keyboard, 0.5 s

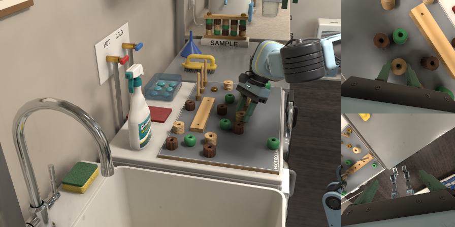R 473 336 1512, 0 100 0, 60 0 80, 110. L 227 626 1107, -36 92 -18, -46 -1 89, 37. Base. Camera 1509, -2 48 88, 100 3 0

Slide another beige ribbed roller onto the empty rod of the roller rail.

L> d8 r86 w21 e1 x10
